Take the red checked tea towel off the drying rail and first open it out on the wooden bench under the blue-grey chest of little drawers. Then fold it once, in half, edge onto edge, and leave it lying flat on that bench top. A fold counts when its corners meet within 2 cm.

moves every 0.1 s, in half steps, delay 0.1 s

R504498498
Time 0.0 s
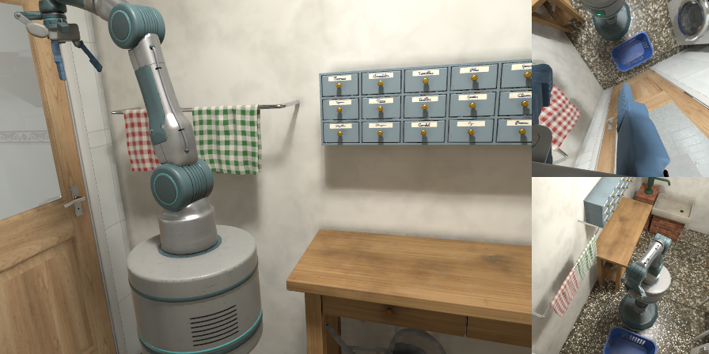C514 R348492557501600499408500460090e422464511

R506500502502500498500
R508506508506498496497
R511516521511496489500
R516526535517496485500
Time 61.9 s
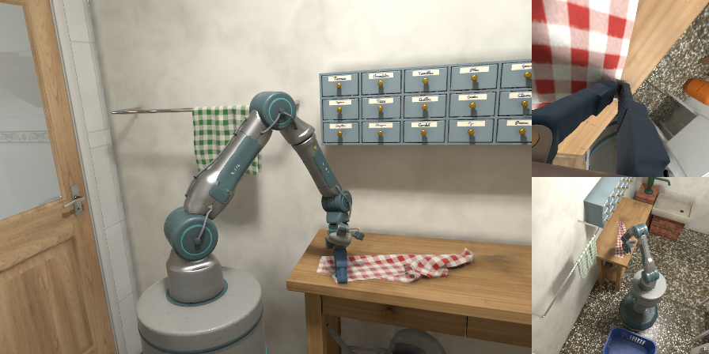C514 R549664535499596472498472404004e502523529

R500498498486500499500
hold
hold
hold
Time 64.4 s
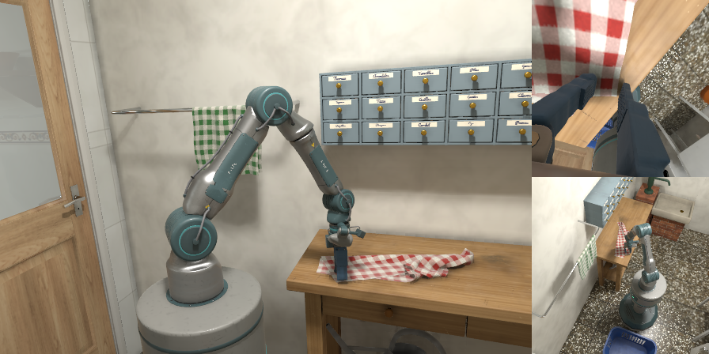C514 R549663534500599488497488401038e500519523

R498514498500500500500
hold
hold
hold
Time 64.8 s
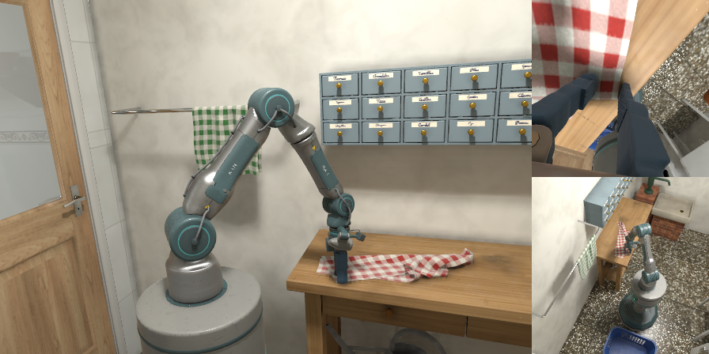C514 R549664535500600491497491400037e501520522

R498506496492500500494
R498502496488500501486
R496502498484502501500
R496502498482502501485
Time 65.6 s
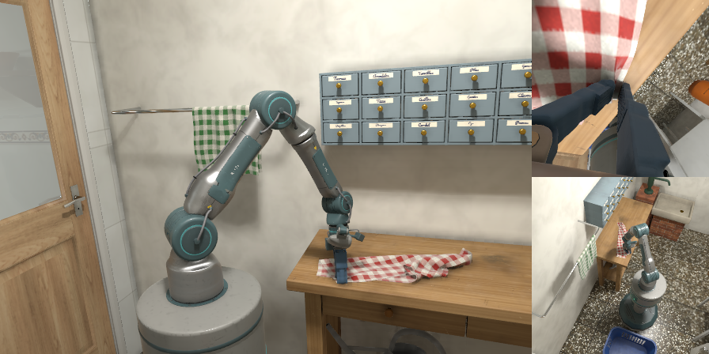C514 R549665534499597476497476403008e502522527

R500498500486500499500
R500498498488500501500
R500498498492500500500
hold
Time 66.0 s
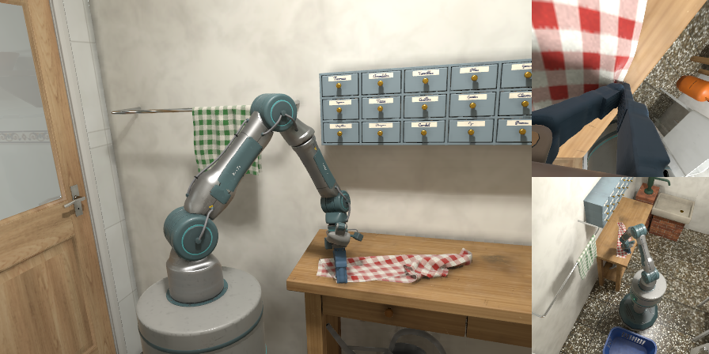C514 R549665534499594466498466406000e503524531

hold
hold
hold
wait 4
R498492498506500500500
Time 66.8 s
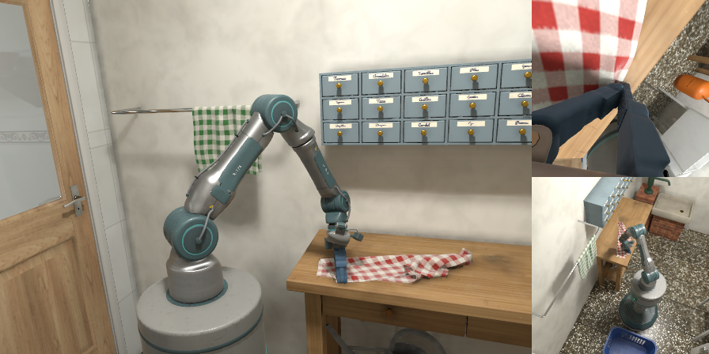C514 R549665534499594465497465406000e503525532

R498484498510500500500
R498470498518500499500
R500462500524500499500
R500466500520500499500
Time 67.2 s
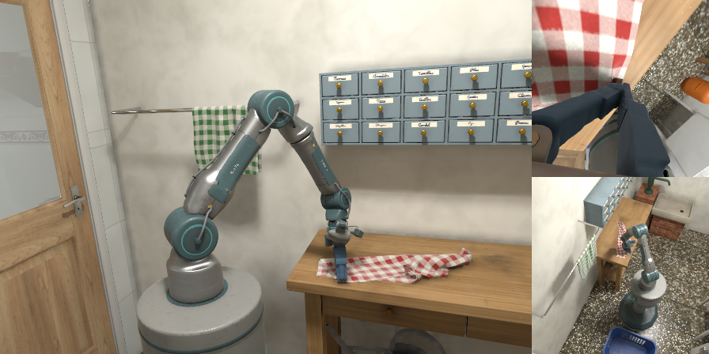C514 R549661535500597474497474404000e500521528

R498478500514500499500
R498488500
hold
hold
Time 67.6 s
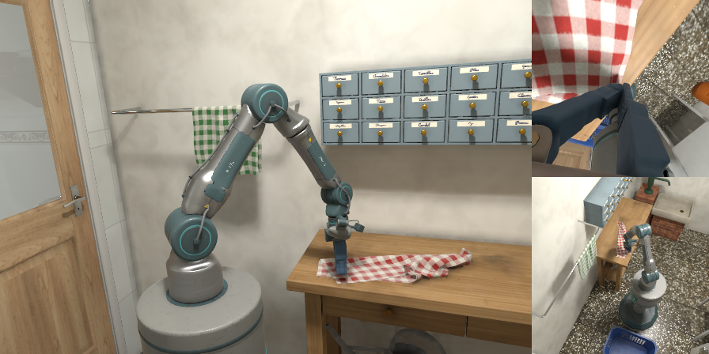C514 R549657535500598482497482402000e496517523

hold
R498498498502510500510
R496498498502524500512
R492500498502544500500
R490500498502560498511
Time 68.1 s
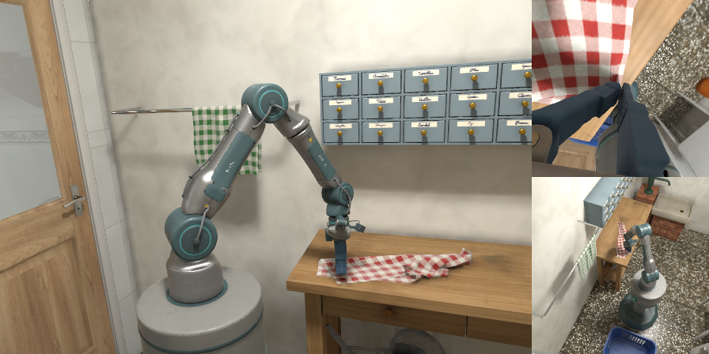C514 R549657535499599483489483402011e497517523

R490498498504570498500
R490498496504574498510
R490498496504576498500
R490498498504576498510
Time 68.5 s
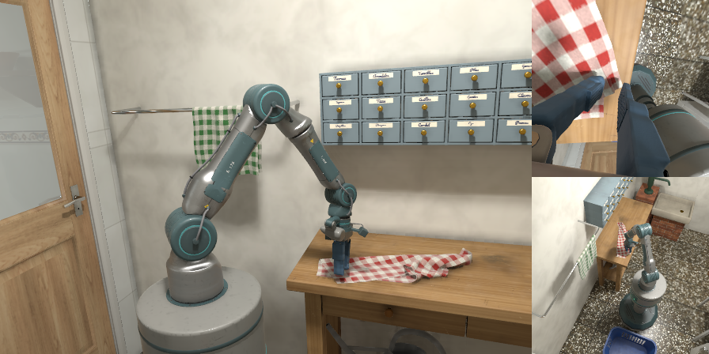C514 R547657535493599487444485418031e498517521

R490498498504576498500
R490498498504574498509
R490498498502572498500
R492498498502568498504
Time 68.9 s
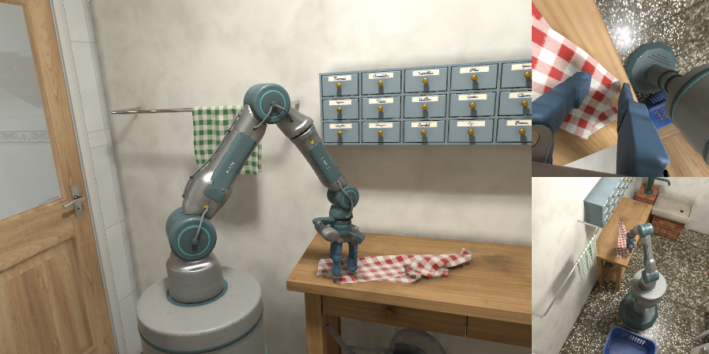C514 R545657534489599494409488460050e498517519

R494498500502550498500
R496498500502532498500
R496498500502516500500
R498498498
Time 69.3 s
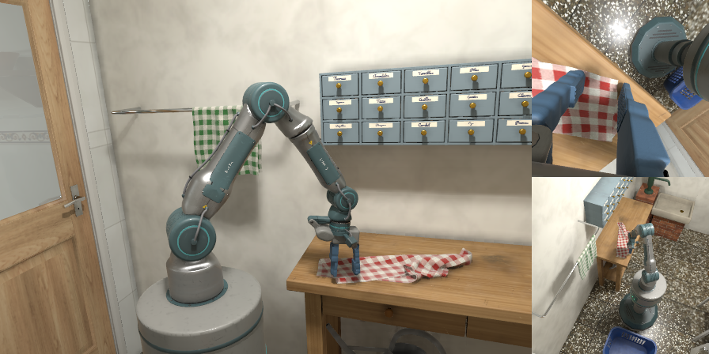C514 R544657535489599499401489497054e497516517

hold
hold
R498504500
R498514500
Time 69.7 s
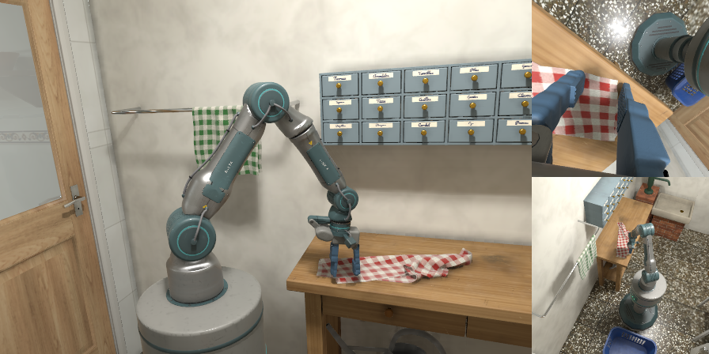C514 R544657534489599500401489499054e497516517

R500526500
R500534498
R500530498
R500518500500500500492
